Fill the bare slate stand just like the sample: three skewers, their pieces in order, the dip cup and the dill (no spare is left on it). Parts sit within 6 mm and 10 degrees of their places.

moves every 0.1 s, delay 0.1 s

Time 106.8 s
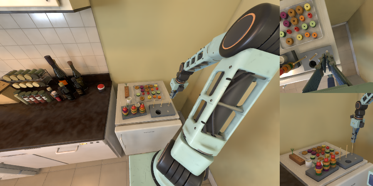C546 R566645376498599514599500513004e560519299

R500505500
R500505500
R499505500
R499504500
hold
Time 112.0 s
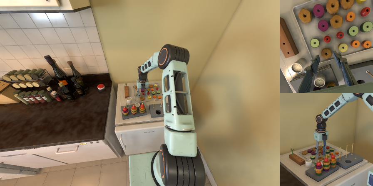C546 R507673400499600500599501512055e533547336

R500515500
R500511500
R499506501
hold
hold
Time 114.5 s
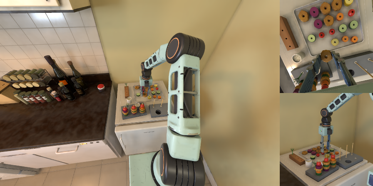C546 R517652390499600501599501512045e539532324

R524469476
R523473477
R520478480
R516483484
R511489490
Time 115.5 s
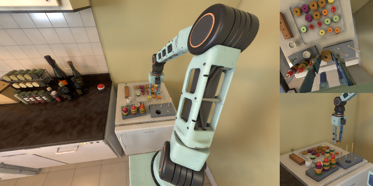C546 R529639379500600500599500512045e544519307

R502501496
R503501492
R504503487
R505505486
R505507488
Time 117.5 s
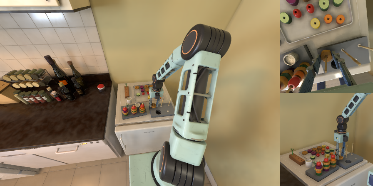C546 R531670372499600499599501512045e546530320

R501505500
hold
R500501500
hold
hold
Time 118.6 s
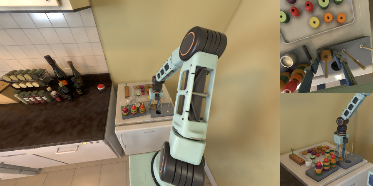C546 R531671372499600499599501512055e546530321

R500492500
R500484501
R501480506500502500500
R502481514500505500500
R503486527500510500500
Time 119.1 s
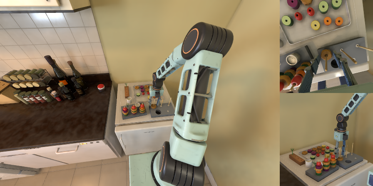C546 R532663375500600500600501509055e546527318

R503491539500515500500
R504497543500518500500
R505501542500519500491
R505503541500519500500
R504504542501519500500
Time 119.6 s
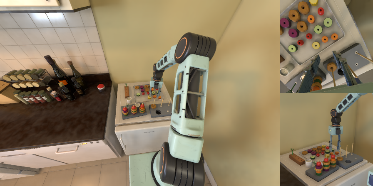C546 R534662399499600498596500472046e544538328

R505506542501518500500
R505508540501517500500
R504510535501515500500
R503511529501511499500
R502510519501507499500
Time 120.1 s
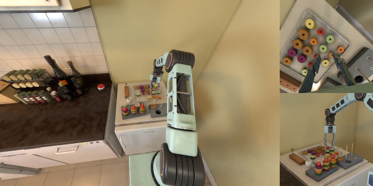C546 R536667418500600498585499447046e541555340

R501509510501503500500
R501505505
R501501502501500500500
hold
hold
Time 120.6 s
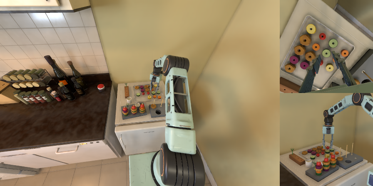C546 R537669420500600499584500445046e541559342

R500503500
R500506500
R500510500
R500512500
R500515500
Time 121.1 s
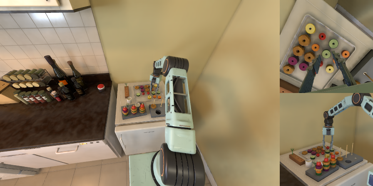C546 R537673420500600499584500445046e541561343

R499515500
R499511500e503506502
R500506500
hold
R500501500
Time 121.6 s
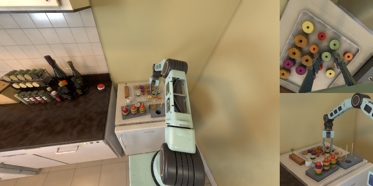C546 R537678420500600499584500446046e541564344

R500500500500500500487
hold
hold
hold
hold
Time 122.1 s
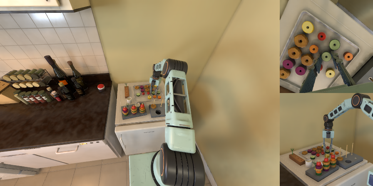C546 R537678420499600499584500446037e542564344

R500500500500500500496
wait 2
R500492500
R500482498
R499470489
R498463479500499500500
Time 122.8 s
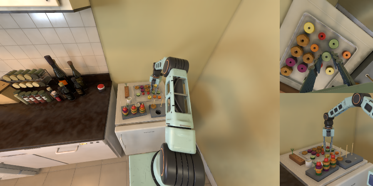C546 R536671418500600500584500446037e542557341

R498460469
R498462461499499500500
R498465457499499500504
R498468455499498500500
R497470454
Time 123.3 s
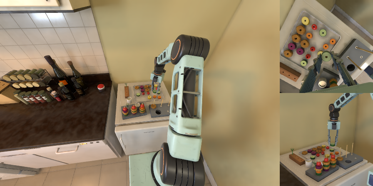C546 R535649395500600501586501448037e542531323

R497474456498499500500
R498479462
R499483469
R499489479
R499494487499499500500
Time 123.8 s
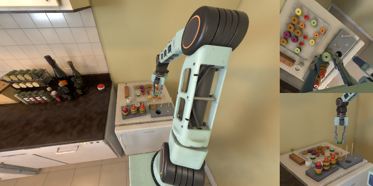C546 R535639378500600500586500449036e540518307

R500497494
hold
hold
hold
R498501497
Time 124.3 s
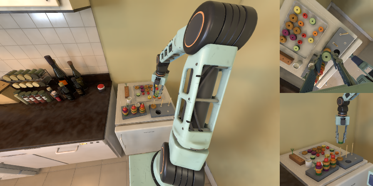C546 R535639377500600500586500449036e540517305

R496501494
R494503491
R493505489
R494507491
R496508494
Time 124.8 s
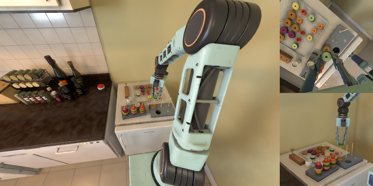C546 R532641373500600500586500449036e539516303

R498509497e504502503
R500509499
R501509500
R500511500
R500517500
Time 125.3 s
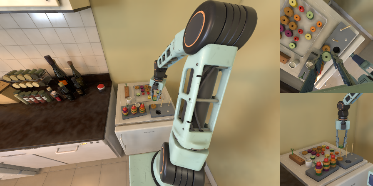C546 R531647372500600500586500449036e540518306

R500523500
R500527500
R501529500
R501529500
R500526500
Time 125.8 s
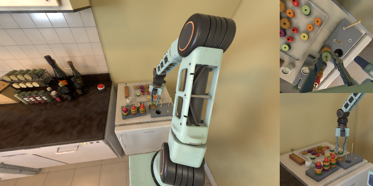C546 R531662371500600499586500449036e540524315

R500519500
R500513500
R500507500
hold
hold
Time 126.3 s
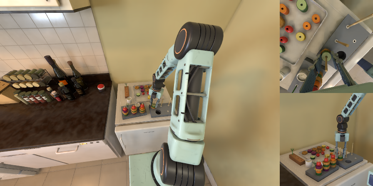C546 R532667372500600500586500449036e540527318

R500501500500500500514
R500501500500500500510
hold
hold
hold
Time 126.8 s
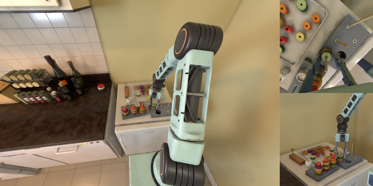C546 R532667371500600500586500449047e540527318

hold
R500493500
R500484500
R500472500
R500463500
R500460500
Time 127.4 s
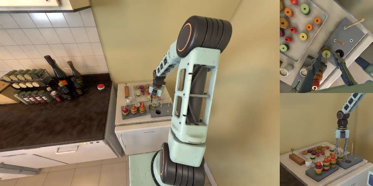C546 R532656371500600500586500449047e540521311

R500463501
R498473509
R497484517
R495495530499501500500
R493503541
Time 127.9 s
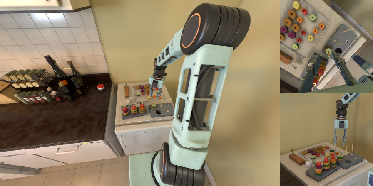C546 R530643382500600499586500449047e539520309

R492511547
R492516548500501500500e501531537
R492518548
R492520548501501501509
R492523547502501500500
